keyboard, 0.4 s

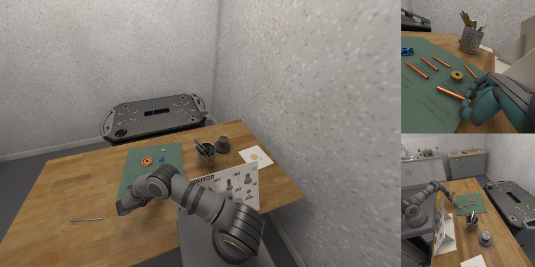R -249 801 317, -9 90 43, 95 -5 30, 0, tips 15 30 90, 17 46 92, 6 37 54. Base. Camera 817, 0 71 71, 100 0 0

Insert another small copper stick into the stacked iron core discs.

> r21 thumb 0 -3 2 index 0 3 2 middle 0 0 1
